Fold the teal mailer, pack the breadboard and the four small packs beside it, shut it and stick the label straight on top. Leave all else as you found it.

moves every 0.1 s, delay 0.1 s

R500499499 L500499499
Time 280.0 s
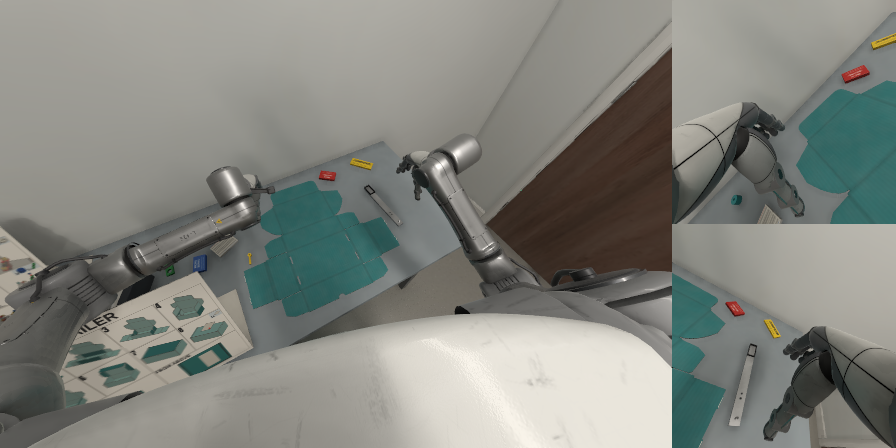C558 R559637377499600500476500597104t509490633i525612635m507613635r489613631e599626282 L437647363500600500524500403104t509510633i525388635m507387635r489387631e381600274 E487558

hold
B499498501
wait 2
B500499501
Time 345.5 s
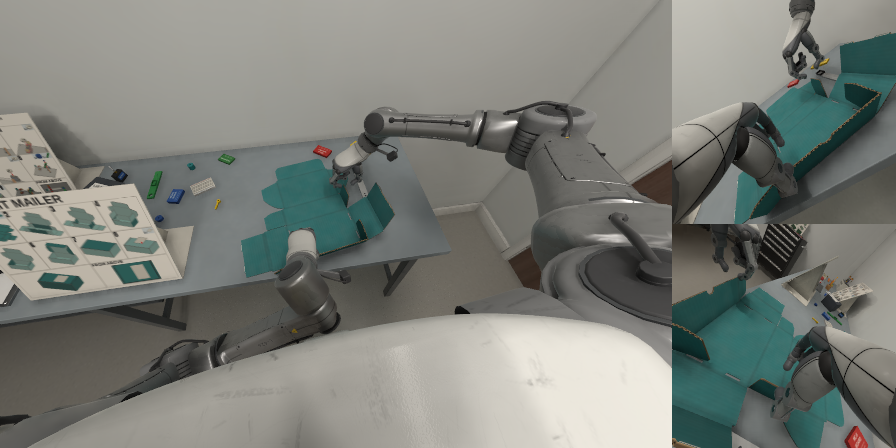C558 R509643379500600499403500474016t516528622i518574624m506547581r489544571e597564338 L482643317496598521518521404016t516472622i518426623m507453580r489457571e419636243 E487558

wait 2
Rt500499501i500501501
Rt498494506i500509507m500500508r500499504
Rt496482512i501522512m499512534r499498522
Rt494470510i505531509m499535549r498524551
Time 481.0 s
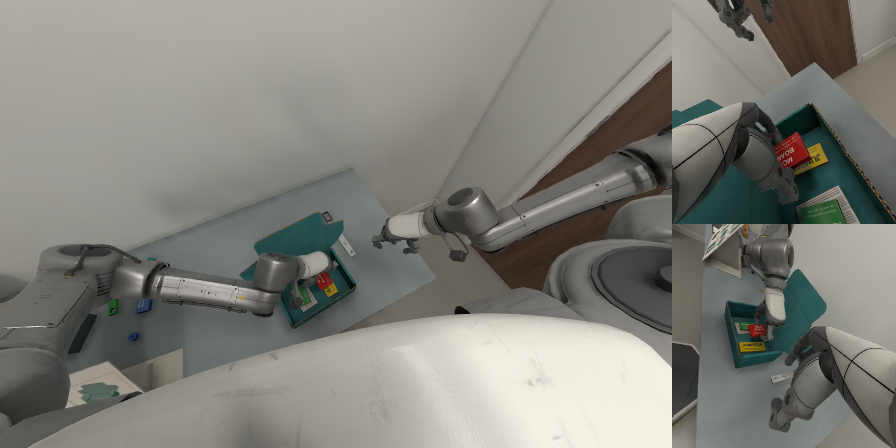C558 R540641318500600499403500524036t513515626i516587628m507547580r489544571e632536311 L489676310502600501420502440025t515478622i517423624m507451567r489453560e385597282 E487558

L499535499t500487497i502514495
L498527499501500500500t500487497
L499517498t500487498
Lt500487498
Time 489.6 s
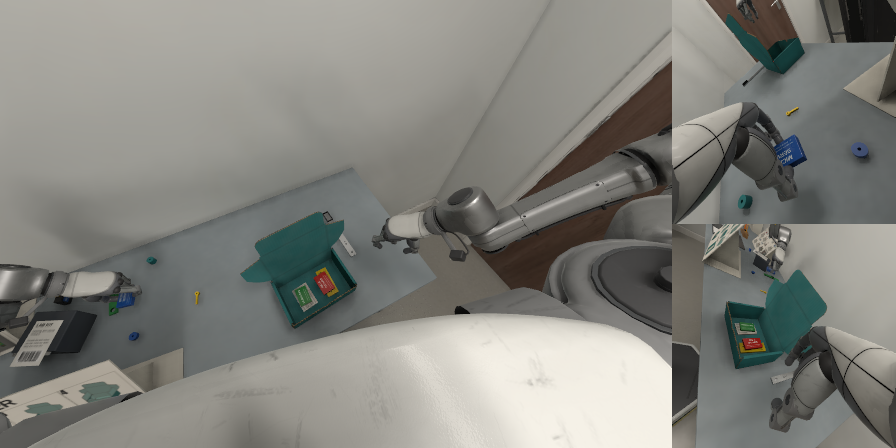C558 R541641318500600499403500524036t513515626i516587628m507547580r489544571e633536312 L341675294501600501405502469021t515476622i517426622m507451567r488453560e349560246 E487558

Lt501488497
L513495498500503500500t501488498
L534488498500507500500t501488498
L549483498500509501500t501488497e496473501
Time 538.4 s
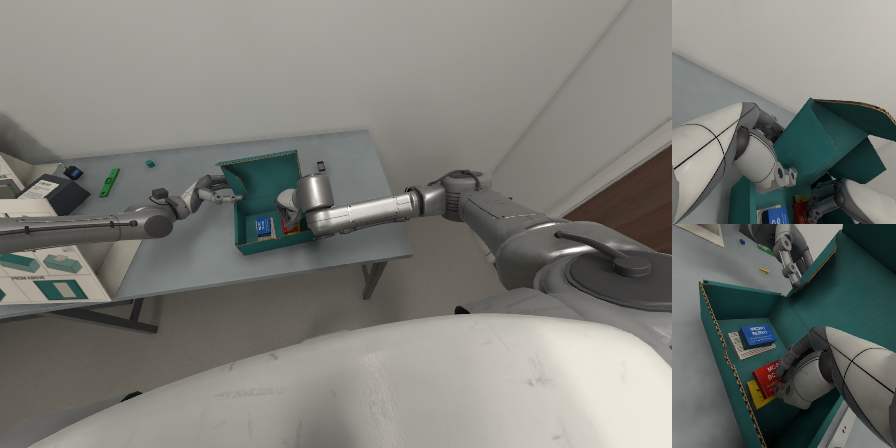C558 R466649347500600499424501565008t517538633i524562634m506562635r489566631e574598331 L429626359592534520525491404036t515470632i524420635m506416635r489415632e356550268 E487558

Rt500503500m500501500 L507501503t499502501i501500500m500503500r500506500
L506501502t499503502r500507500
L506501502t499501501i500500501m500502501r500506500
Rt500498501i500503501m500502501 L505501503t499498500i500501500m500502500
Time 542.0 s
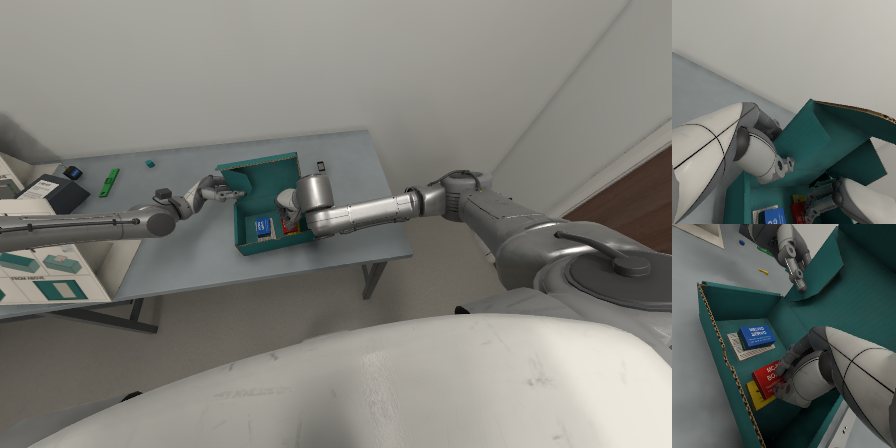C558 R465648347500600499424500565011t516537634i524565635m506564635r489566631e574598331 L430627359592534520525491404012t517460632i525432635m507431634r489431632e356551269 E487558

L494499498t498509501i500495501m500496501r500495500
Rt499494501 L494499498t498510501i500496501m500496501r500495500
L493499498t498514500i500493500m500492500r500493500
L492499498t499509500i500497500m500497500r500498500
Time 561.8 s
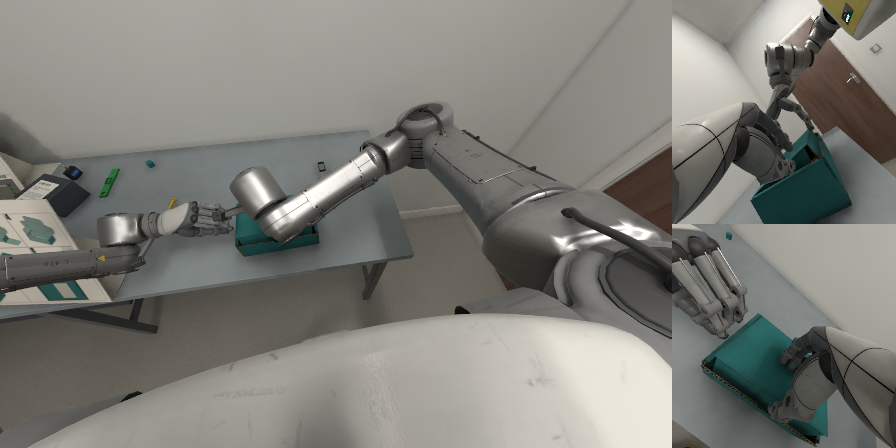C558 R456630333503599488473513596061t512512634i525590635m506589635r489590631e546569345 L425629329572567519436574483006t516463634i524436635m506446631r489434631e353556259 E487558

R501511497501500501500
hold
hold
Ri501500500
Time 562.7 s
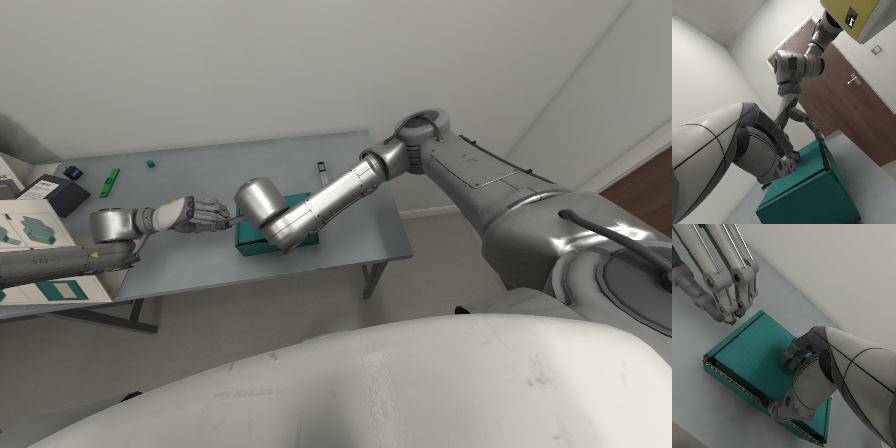C558 R456635332502600490473510596061t512512634i525591635m506589635r489590631e545572344 L425626329572567519436575483011t516463634i524436635m506436635r489434631e352553258 E487558

hold
hold
hold
R502503498i499498501
hold
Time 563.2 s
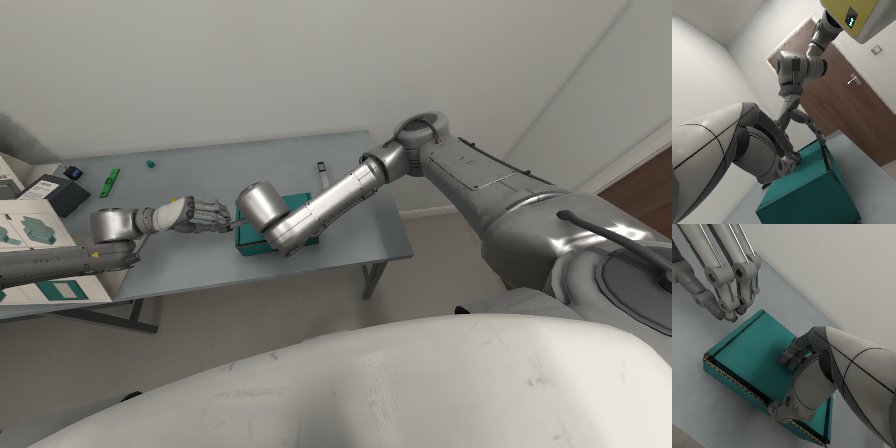C558 R456636332501600492473508596061t512512634i525590635m506589635r489590631e545573344 L425626329572567519436575483011t516463634i524436635m506436635r489434631e352553258 E487558

hold
Ri500497500
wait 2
R502489498i500496500e498491503
R502474498e498481506 Le501499505
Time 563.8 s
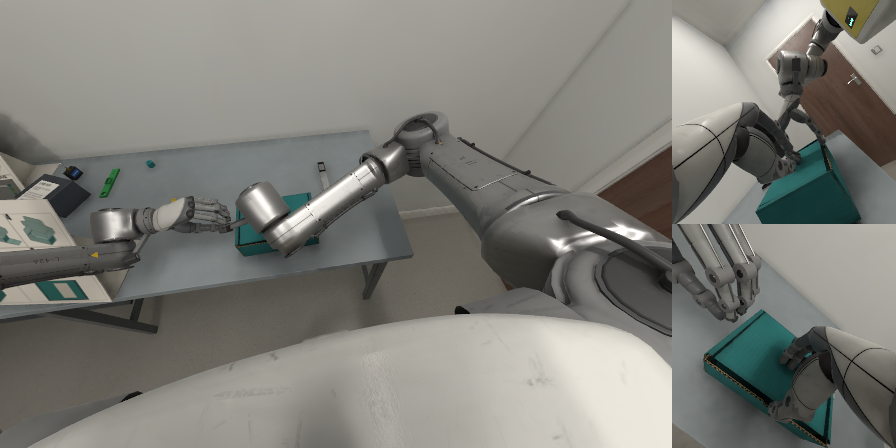C558 R456635332501600492473508596061t512512634i525590635m506589635r489590631e545573344 L425626329572567519436575483011t516463634i524436635m506436635r489434631e352553258 E487558

R501464500i500499500e499477507
R500465499i500502500e497480505
R500478499e498487503
R501492499
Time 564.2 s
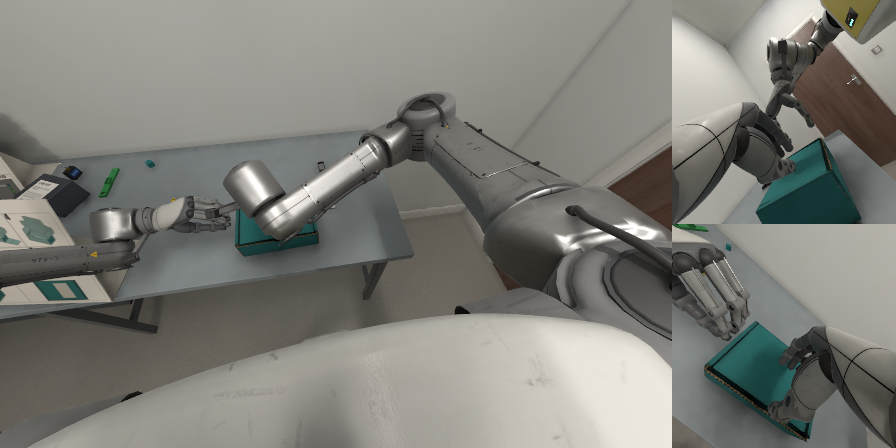C558 R456622332502600491473509596060t512512634i525588636m506589635r489590631e545565347 L425625329572567519436575483011t516463634i524436635m506436635r489434631e352552258 E487558

Ri500501500
hold
R505498500501499500500t500502500i500498500m500499500r500498500 L501496499500499500500t500502500i500498500m500498500r500499500
R522496504501493501500i500499500m500500501r500496500 L500479496500494499500t500503500i500497500m500496500r500498500
R540494509501486501500t500508500i500496500m500498500r500494500 L499461493501489499500t500501500i501498501m500498500r500499500
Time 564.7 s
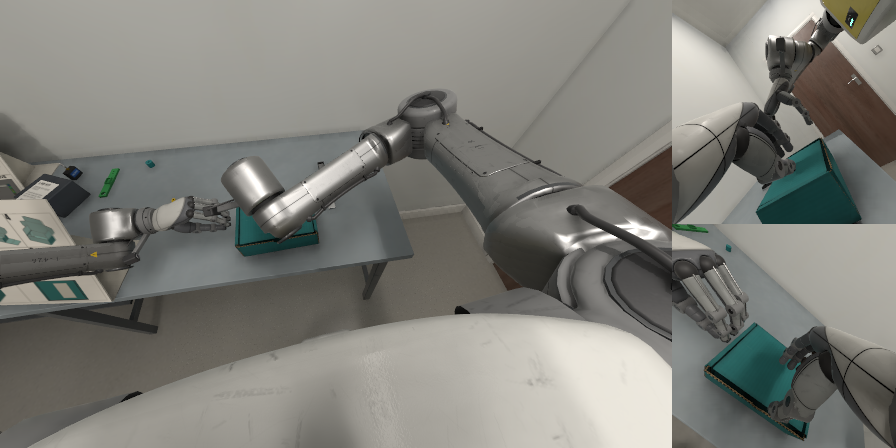C558 R457621332502600491473509596060t512512634i525589636m506589635r489589632e545564347 L425625329572567519436575482012t516464634i524435635m506436635r489434631e352552258 E487558

R551493511502483502500t500501500i500499500m500499500r500499500e568485502 L500451491501486499500t499504500i500496501m500496500r500496500
R553492511502483502500t500503500i500496500m500496500r500498500 L501450490501485499500t500502500i500498500m500498500r500498500
R552492511501483501500t501504500i500495500m500493500r500495500 L499451491501485498500t499505500i500496500m500495500r500495500
R550492512501483501500t501506500i500494500m500490500r500493500 L498455492501486498500t499505500i500495500m500495500r500495500
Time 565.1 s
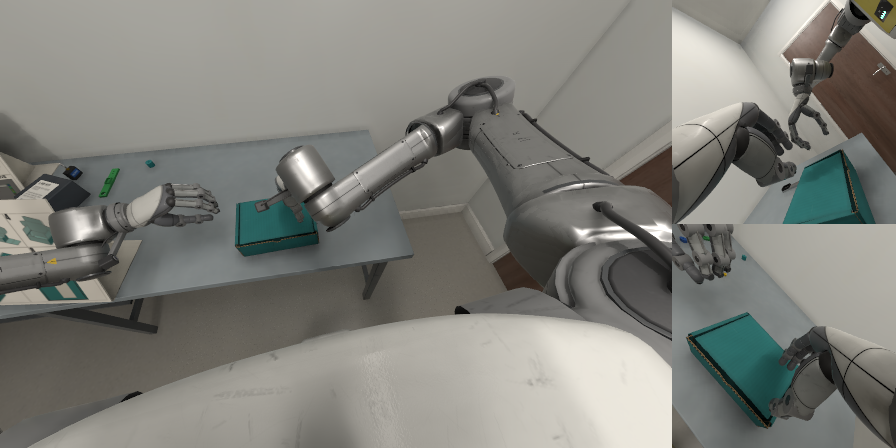C558 R475618337502600494452506587054t513516634i525586636m506587635r489585632e571558348 L424607327568566533441575471020t516468634i525431636m506431635r489431631e347541242 E487558

R550493513501483501500t501507500i500492500m500489500r500492500e570478478 L499472495e499483480
R552493513501483501500t501509500m500490500r500494500e568474472 L501489498500497499500e500492495
R553494513501483501500t502510500i500493500m500495500r500494500e564474467
R553495512501483502500t502509500i500494500m500495500r500494500e560471462 L501500500e500502502
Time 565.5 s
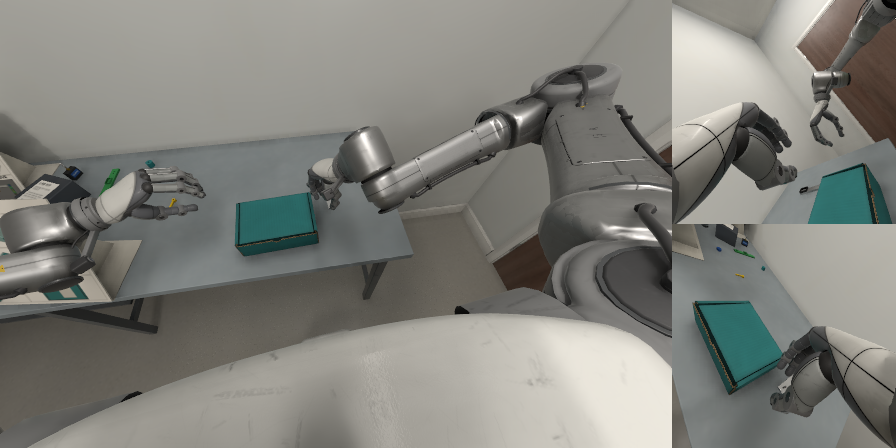C558 R496615343502600497431503572034t514525634i525577636m506573635r489576632e600549339 L423594325564564542447577464030t515472634i525426636m506426635r489426631e346534232 E487558

R553494512501483502500t501509500i500492500m500495500r500494500 Le500502502
R549493511501485501500t500502500m500495500r500494500
R531495507501491501500t500502500i500494500m500495500r500494500
Rt500503499i500497499m500499499
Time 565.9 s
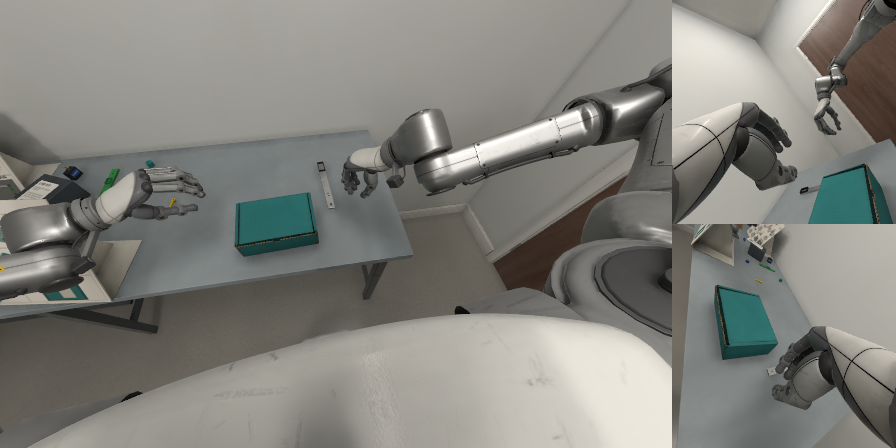C558 R518613348500600500415500553016t516535634i525568636m506567635r489568632e623536323 L423595325564564542447577464030t515472634i525426636m506426635r489426631e346534231 E487558

Rt501513496i499493497m500497498
Rt500500501i500499500m500499500
Rt499498501i500501501m500501501
Rt500506498i499496499m500498500
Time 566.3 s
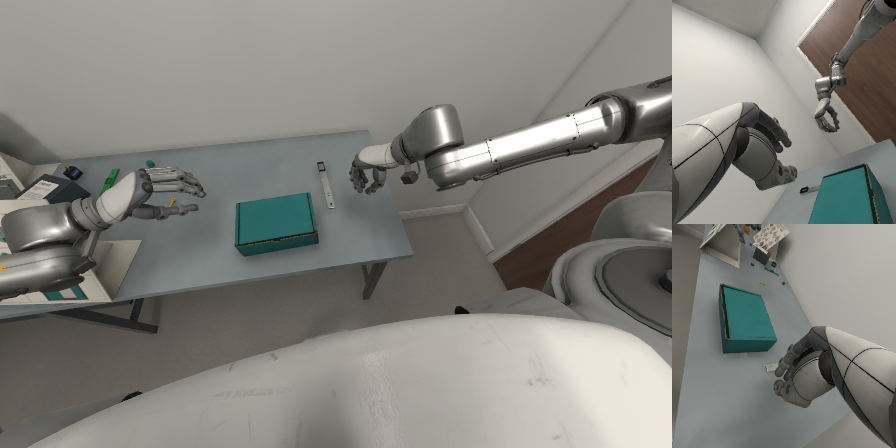C558 R520613349500600500414500551005t517542632i524562634m506564634r489564632e625535320 L423595325564564542447577464030t515472634i525426636m506426635r489426631e346534232 E487558

R501499497t500499500i500501500m500501500
R501500497t500505498i500498499m500498499 L500499498
R501500498t499495502i501503501m500500501
Rt499500500i500500501m500500501 L500499499
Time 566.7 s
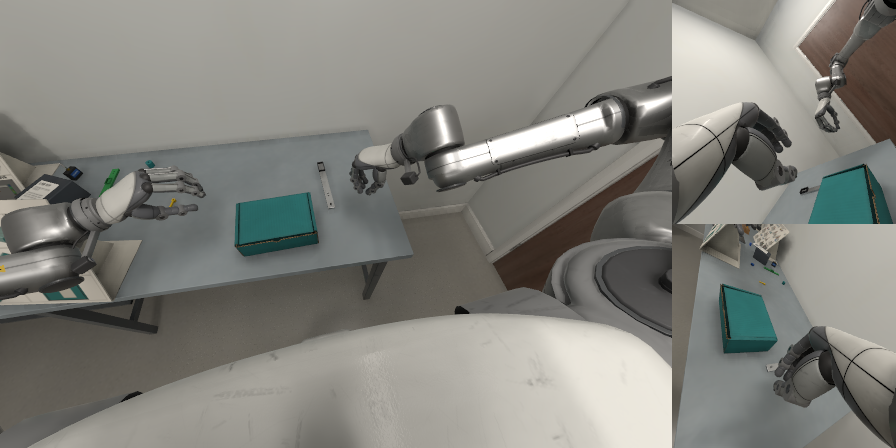C558 R520613348500600500414500551005t517542633i524562634m506564634r489564632e625535320 L423595325564564542447577464030t515472634i525426636m506426635r489426631e346534231 E487558

Rt500505499i500498500m500499500
Rt499497501i500501500m501500500
R501497499m500501500 L501497499
R501493499i500502501e498492502 L501493499e500494502
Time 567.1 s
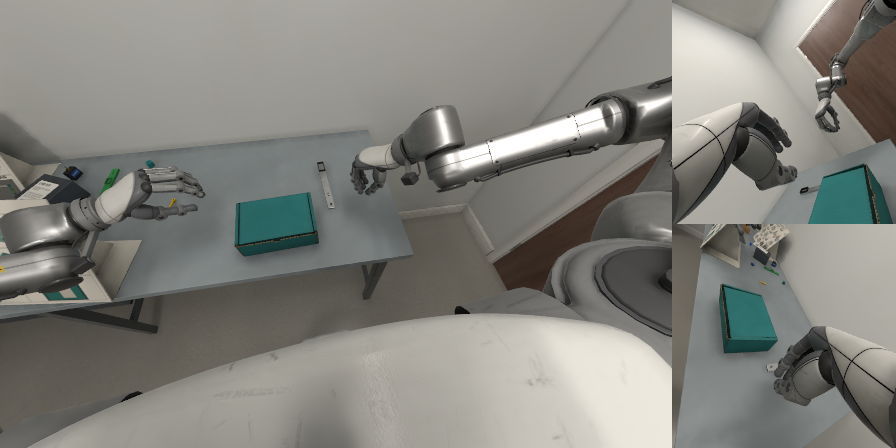C558 R521613348500600500414500551003t517543633i525561635m507563635r489564632e625535320 L423595325564564542447577464030t515472634i525426636m506426635r489426631e346534231 E487558

R500486499e498486502 L501486499e500487503
R500479499e498480502 L501479499e500480503
R501475499e499476501 L501474499e500477501
R501470499m500499500e499472500 L500470499e500474500
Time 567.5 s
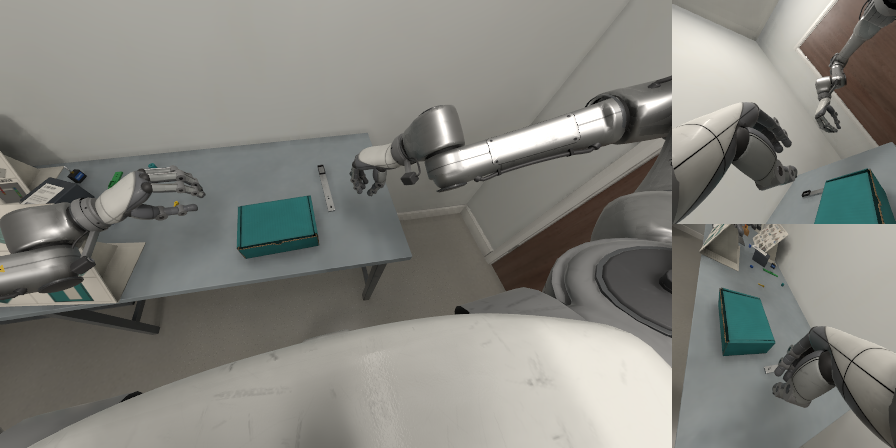C558 R520613348500600500414500551010t516538634i525564636m506564635r489564632e625534320 L423594325564564542447577464030t515472634i525426636m506426635r489426631e346534231 E487558

R501473499e499475501 L500473499e500477501
R500475499e499477501 L501476499e500478502
R500480499e498480502 L501480499e500481503
R501479499e499480502 L501479499e500481502
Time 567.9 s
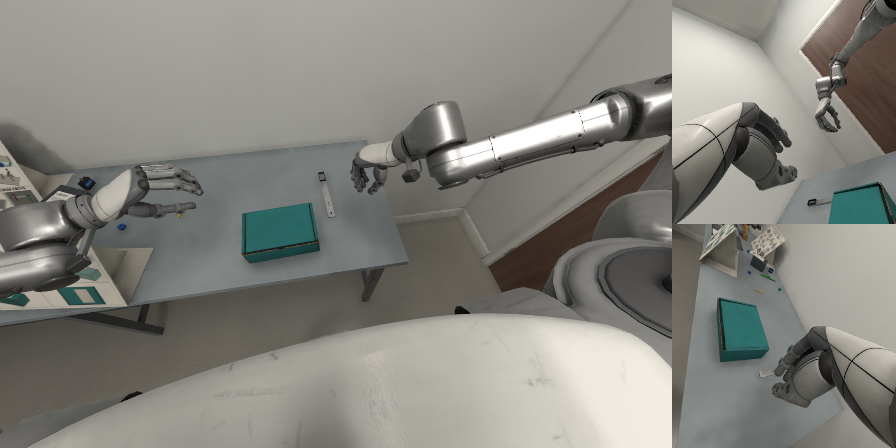C558 R520611348500600500414500551010t516537634i525564636m506563635r489564632e625533320 L423593325564564542447577464030t515472634i525426636m506426635r489426631e346533231 E487558

R501478499e499479501 L501477499e500479502
R501478499e499479501 L501477498e500479502
R501478499e498479502 L501477498e500479502
R500478499e498479502 L501478499e500479503
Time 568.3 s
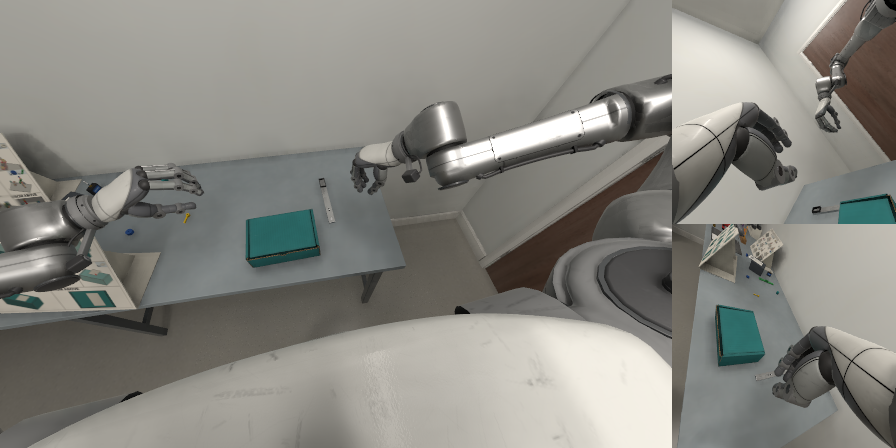C558 R521611348500600500414500551010t516537634i525564636m506563635r489564632e625533320 L423593325564564542447577464030t515472634i525426636m506426635r489426631e346533231 E487558

R500481499e498481502 L500482499e500481504
R501489499e498488502 L500489499e500488504
R501495499e500495501
hold
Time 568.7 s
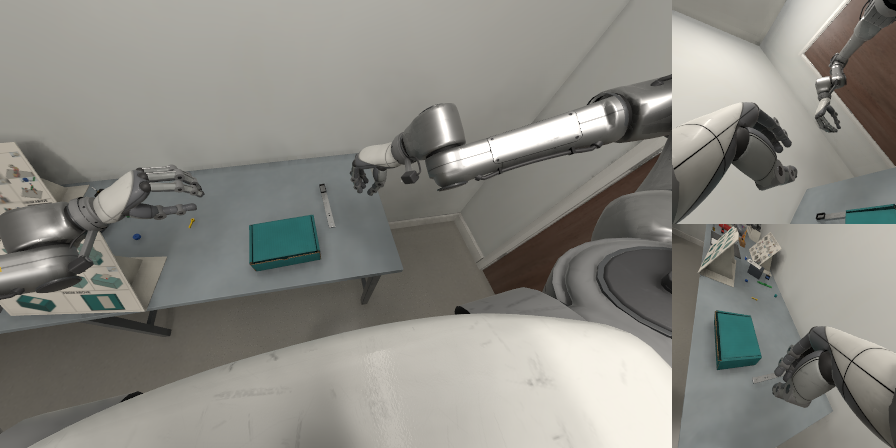C558 R521612348500600500414500551010t516537634i525564636m506563635r489564632e625534320 L423594325564564542447577464030t515472634i525426636m506426635r489426631e346533231 E487558

L501499499
hold
hold
hold
B501504499
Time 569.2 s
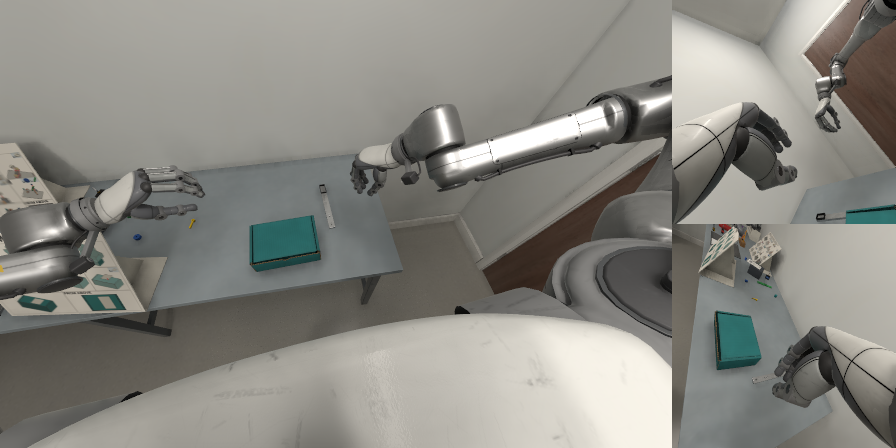C558 R521612348500600500414500551010t516537634i525564636m506563635r489564632e625534320 L423594325564564542447577464030t515472634i525426636m506426635r489426631e346533231 E487558

B502510498
B504517497
B505523497
B507530495
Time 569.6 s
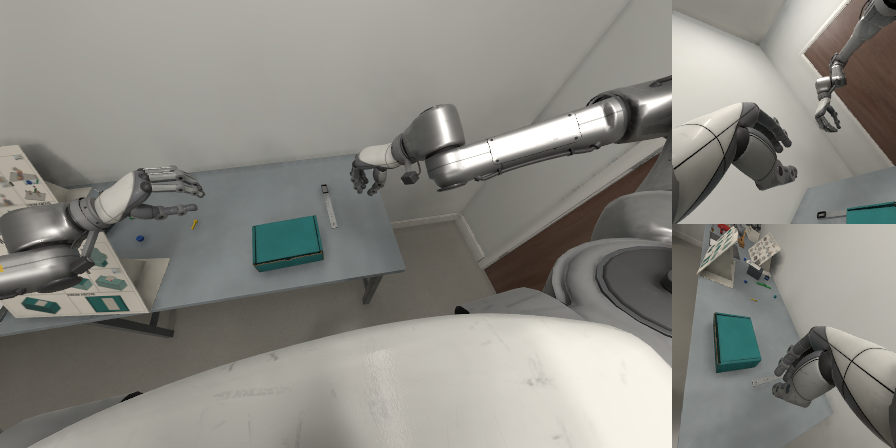C558 R520613348499600500414499551010t516537634i525564636m506563635r489564632e625534320 L423594325564564542447577464030t515472634i525426636m506426635r489426631e346533231 E487558

B508536494
B509541493
B510546493
B512551492
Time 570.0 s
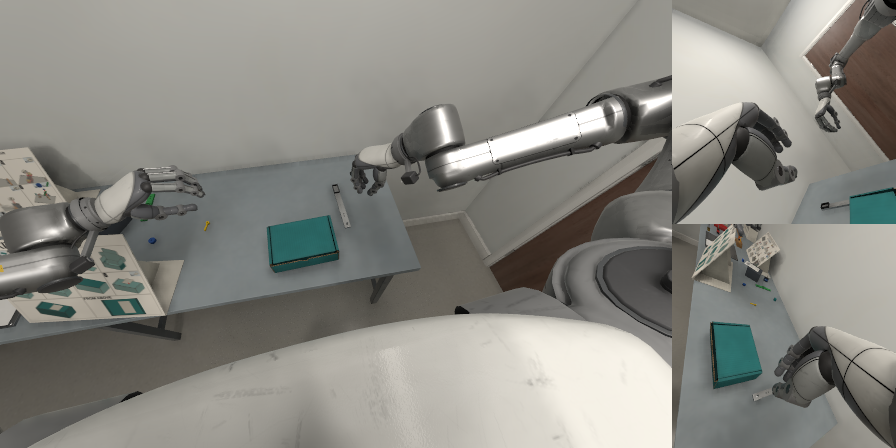C558 R520612348499600500414500551010t516537634i525564636m506563635r489564632e627534321 L423594325564564542447577464030t515472634i525426636m506426635r489426631e348533231 E487558

B513556491
B513560490
B514563490
R499499498 B515566490
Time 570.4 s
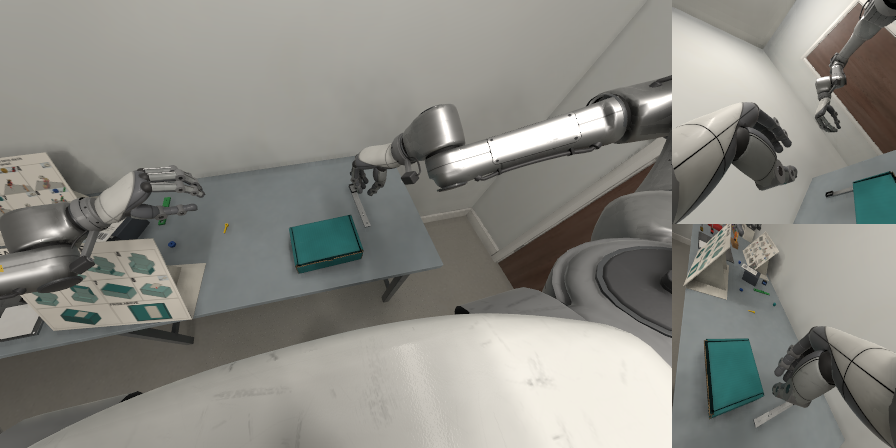C558 R520613348499600500414500551010t516537634i525564636m506563635r489564632e628534321 L423594325564564542447577464030t515472634i525426636m506426635r489426631e349533231 E487558

B516568489
B516570488
B516571488
B516572489
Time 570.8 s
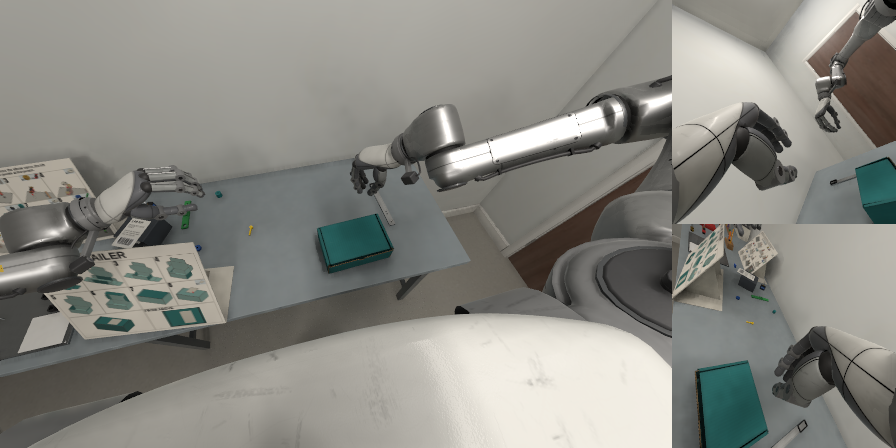C558 R520612348500600500414500551010t516537634i525564636m506563635r489564632e629534321 L423594325564564542447577464030t515472634i525426636m506426635r489426631e350533231 E487558

B517571489
B517571489
B516569489
B515567489
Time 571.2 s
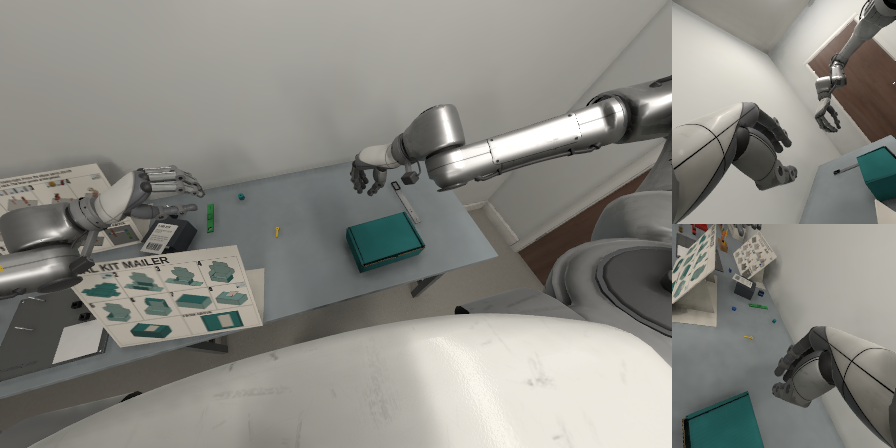C558 R521612348500600500414500551010t516537634i525564636m506563635r489564632e629534321 L423594325564564542447577464030t515472634i525426636m506426635r489426631e350533231 E487558

B515565489
B514562490
B513558491
B512554491
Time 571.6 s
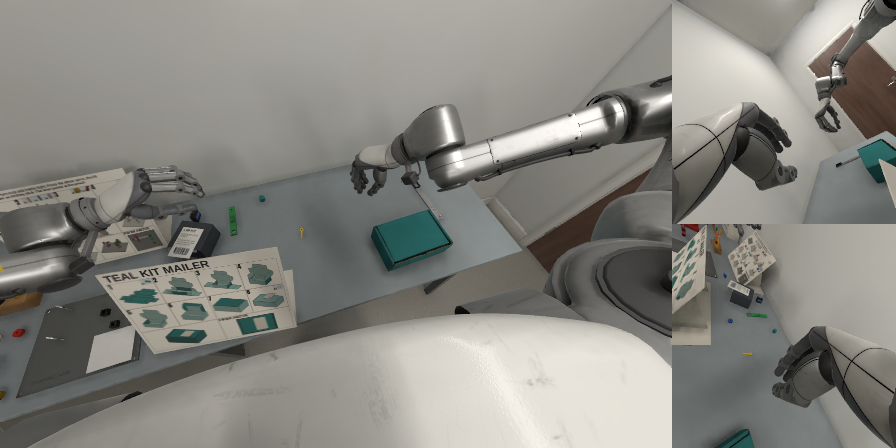C558 R521612348500600500414500551010t516537634i525564636m506563635r489564632e629534321 L423594325564564542447577464030t515472634i525426636m506426635r489426631e350533231 E487558

B511549492
B510544493
B509539494
B507533494
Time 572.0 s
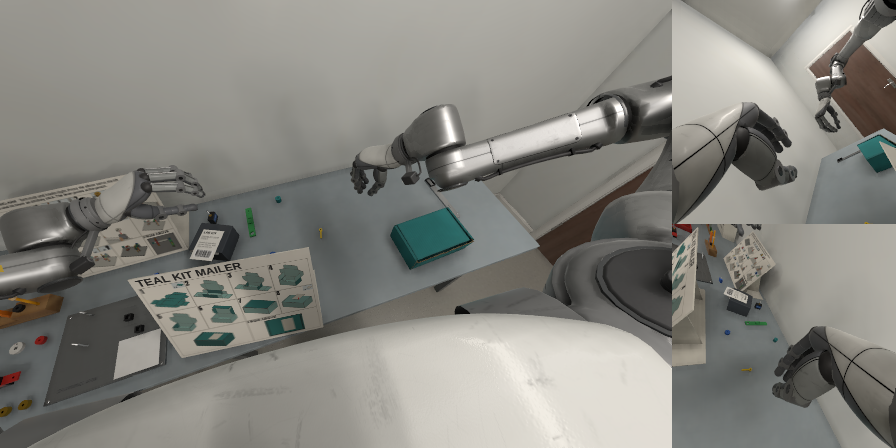C558 R521612348500600500414500551010t516537634i525564636m506563635r489564632e628534320 L423594325564564542447577464030t515472634i525426636m506426635r489426631e349533231 E487558

B506527495
B505521497
B503514498
B501507499
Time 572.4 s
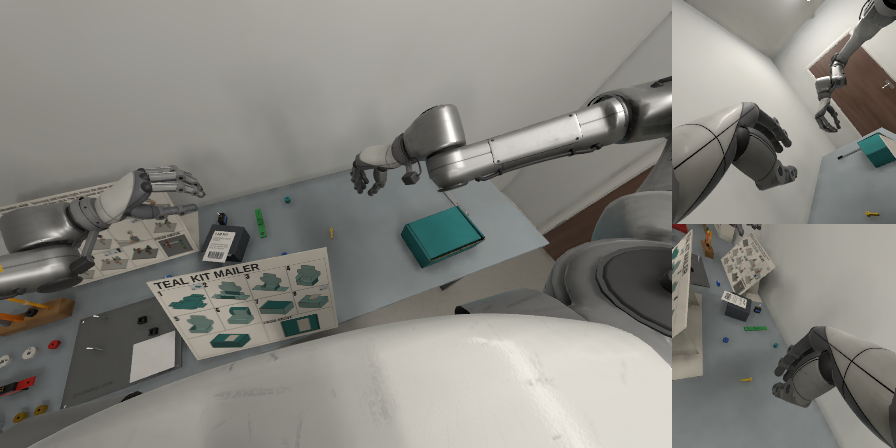C558 R521612348500600500414500551010t516537634i525564636m506563635r489564632e627534320 L423594325564564542447577464030t515472634i525426636m506426635r489426631e348533231 E487558

hold
hold
hold
hold
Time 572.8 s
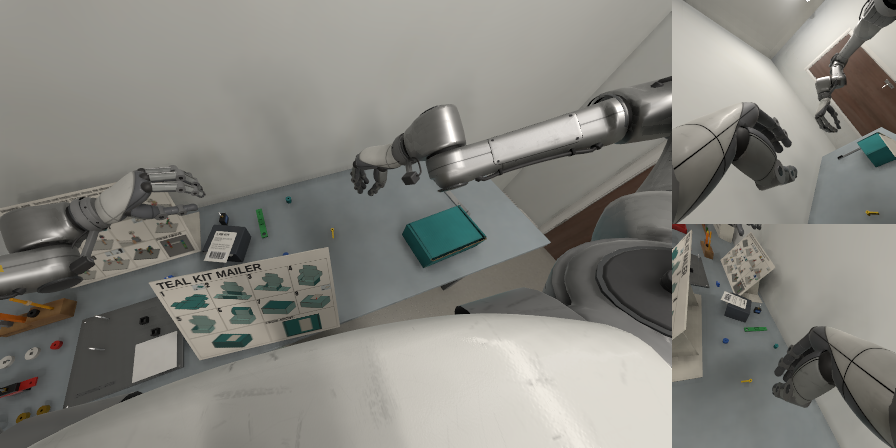C558 R521612348500600500414500551010t516537634i525564636m506563635r489564632e625534320 L423594325564564542447577464030t515472634i525426636m506426635r489426631e346533231 E487558

hold
hold
hold
hold
